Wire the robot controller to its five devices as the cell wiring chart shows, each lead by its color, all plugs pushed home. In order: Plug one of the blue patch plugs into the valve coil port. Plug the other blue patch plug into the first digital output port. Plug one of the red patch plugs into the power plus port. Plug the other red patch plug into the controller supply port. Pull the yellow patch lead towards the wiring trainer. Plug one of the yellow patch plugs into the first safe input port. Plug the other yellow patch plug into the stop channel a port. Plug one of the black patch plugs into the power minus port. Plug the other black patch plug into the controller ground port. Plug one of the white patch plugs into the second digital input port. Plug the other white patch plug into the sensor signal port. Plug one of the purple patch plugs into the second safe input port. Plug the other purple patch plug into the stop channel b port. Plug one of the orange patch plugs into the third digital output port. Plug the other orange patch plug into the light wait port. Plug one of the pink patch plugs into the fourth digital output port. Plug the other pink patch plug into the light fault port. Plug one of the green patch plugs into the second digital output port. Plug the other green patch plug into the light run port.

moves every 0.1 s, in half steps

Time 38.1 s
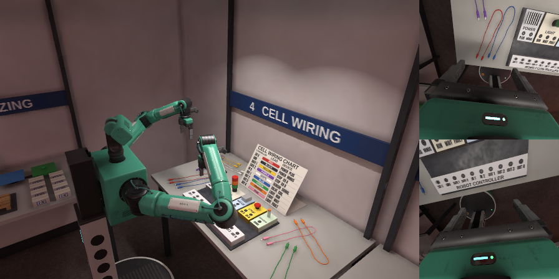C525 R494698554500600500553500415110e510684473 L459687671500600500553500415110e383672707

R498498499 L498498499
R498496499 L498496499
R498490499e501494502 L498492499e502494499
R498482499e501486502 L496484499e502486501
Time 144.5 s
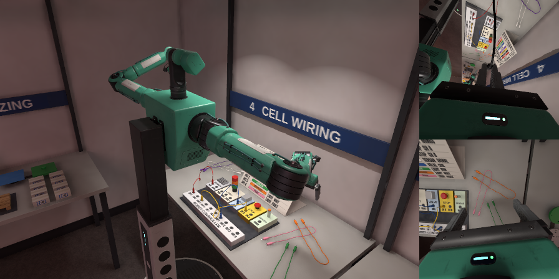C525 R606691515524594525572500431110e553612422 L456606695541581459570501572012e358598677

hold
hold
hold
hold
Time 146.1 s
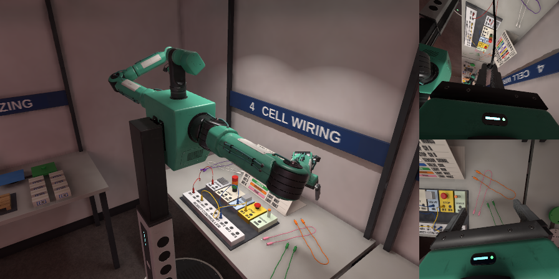C525 R606691515524594525572500431110e553612422 L456606695541581459570501572012e358598677

L487508477500502500500
L481518468500504500500
L477532463499506502500
L476550457498512503500e477500470
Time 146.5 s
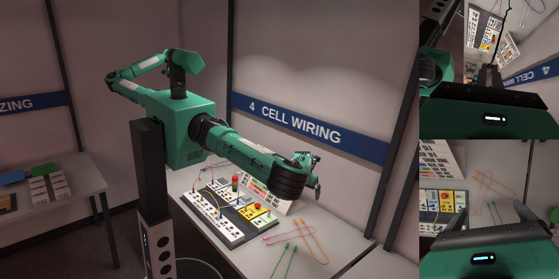C525 R606691515524594525572500431110e553612422 L453611689540581458571501570012e353596671

L476566453498518506500e479504474
L485584454501524510500
L495600458501532513500
L504614462503538514500
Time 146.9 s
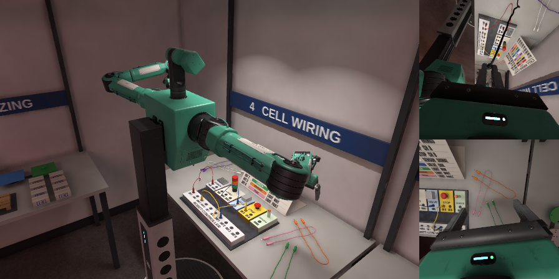C525 R606691515524594525572500431110e553612422 L450629679526583451583506556012e351596668

L511620466504542515500
L517624468506544516500e556522571
L525624471509544516500e568538582
L532620471512544515500e583550588
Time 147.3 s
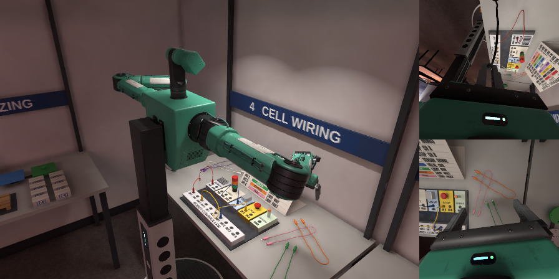C525 R606691515524594525572500431110e553612422 L453653673503586450594514531012e363601683

L538618468514544514500e597566589
L546616468518544512500
L551614467522544510500
L558608464524542507500
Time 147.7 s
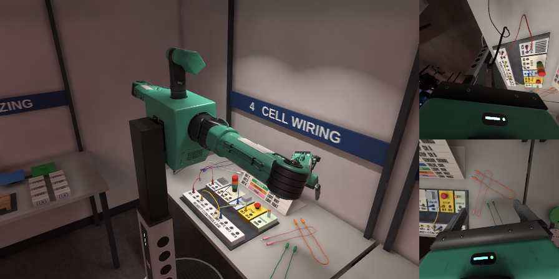C525 R606691515524594525572500431110e553612422 L464683665476591466597524496012e386618701

L565602462528540502500
L571596456531542497500e639602526
L574586451533542491500e640594510
L577578446536542483500
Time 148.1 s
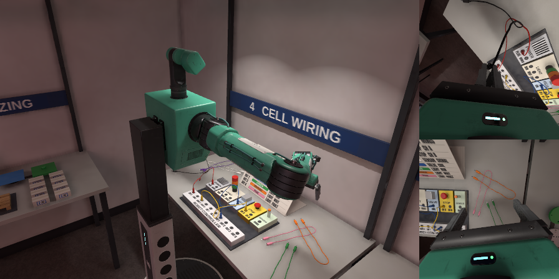C525 R606691515524594525572500431110e553612422 L479704656471596495592527472012e416641706

L579572444536544476500
L571566452533544469500
L561560457531542465500
L551556460526542462500
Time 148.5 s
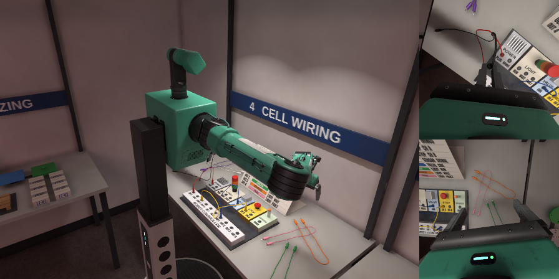C525 R606691515524594525572500431110e553612422 L495720644495596526584518448012e438658700

L543556464521542461500e526536479
L537558467519542462500e511528483
L533562469516542462500e497528483
L524570475511536466500e486526486
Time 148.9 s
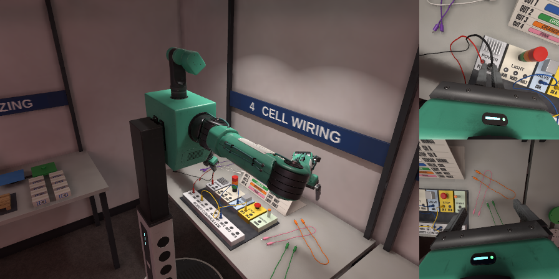C525 R606691515524594525572500431110e553612422 L505732636532588535567505426012e442666695

L515580481506528473500e484526484
L506576492504518483500e488522485
L499566502e493518488
L497550505e498512492
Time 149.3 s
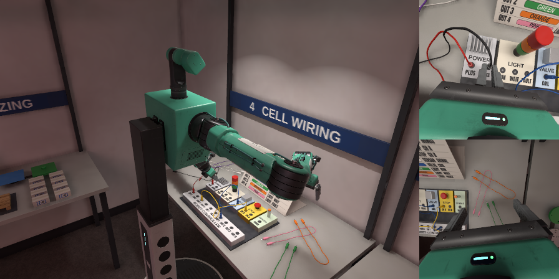C525 R606691515524594525572500431110e553612422 L508749632548582532556500417012e440672692

L497534505
L495518504
L495506504
hold
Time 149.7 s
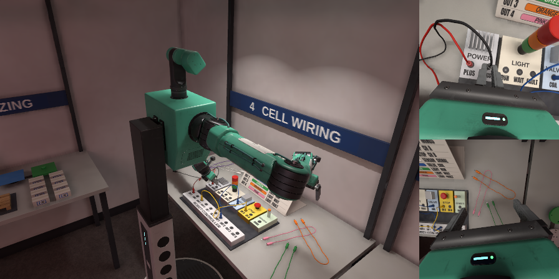C525 R606691515524594525572500431110e553612422 L507753633548582532556500417012e440673691

hold
hold
L498506503
L497512508
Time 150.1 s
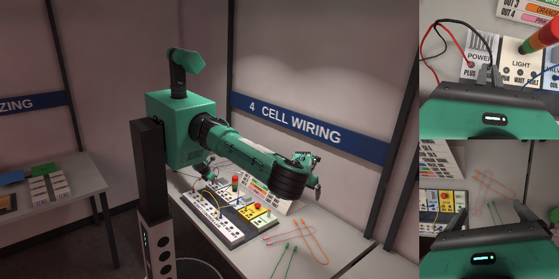C525 R606691515524594525572500431110e553612422 L507754633547582532556500417012e440673691

L498512506
L496510502
L497508501
L497508501
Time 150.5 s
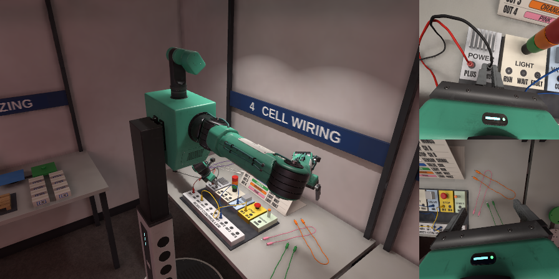C525 R606691515524594525572500431110e553612422 L507757634548582532556500417012e439674690

L497506501
hold
hold
L497506501
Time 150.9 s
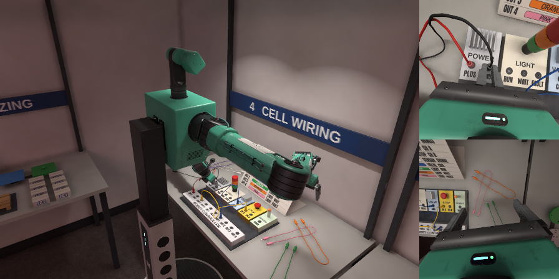C525 R606691515524594525572500431110e553612422 L507757634548582532556500417012e439674690

L497512501
L499514502
L499514502
L499518502
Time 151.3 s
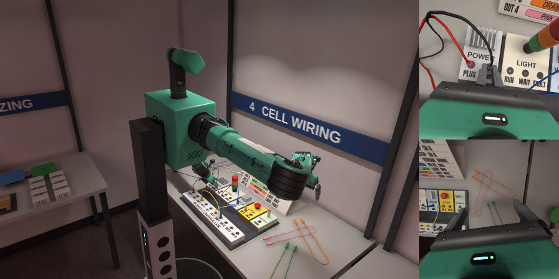C525 R606691515524594525572500431110e553612422 L507759634548582533556500417012e439675689

L499520502e508504498
L499514502
L499514502499500502515
L499510502498500503508
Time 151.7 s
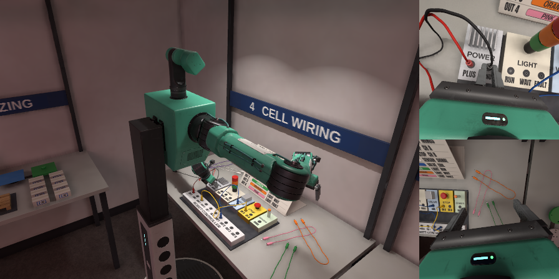C525 R606691515524594525572500431110e553612422 L507761634548581533556500417023e440675689

L499504502
L500492500
L496494499
hold
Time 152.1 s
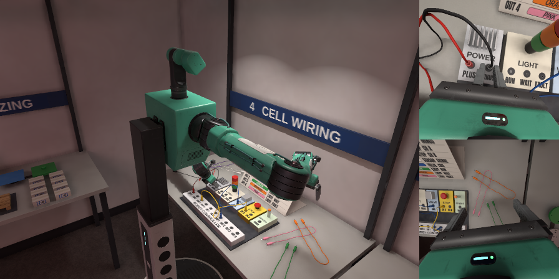C525 R606691515524594525572500431110e553612422 L508760634547582532556500417020e440675690

hold
hold
hold
L489482495
